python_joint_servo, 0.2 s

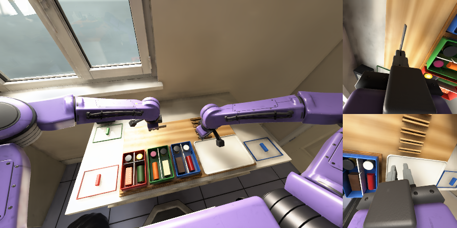R joints 143 54 30 132 -69 -75 67, 415 -252 114, 18 -12 -98, 32 -93 17, 20. L joints 117 12 58 96 -63 -70 9, 524 1 121, 30 1 -95, -95 0 -30, 2. Torso joints 720. Base. Camera 128 -17 636, 67 -14 -73, -21 -98 0
right.servo_j([2.494, 0.939, 0.528, 2.309, -1.199, -1.312, 1.167])
right.gripper.move(0.020)
left.servo_j([2.051, 0.201, 1.009, 1.674, -1.098, -1.224, 0.158])
left.gripper.move(0.002)
torso.move(0.720)
base.move(0.000, 0.000, 0.000)

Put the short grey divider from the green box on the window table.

right.servo_j([2.457, 0.773, 0.637, 2.346, -0.991, -1.233, 1.452])
left.servo_j([1.964, 0.096, 0.931, 1.470, -1.446, -1.058, 0.203])
left.gripper.move(0.000)
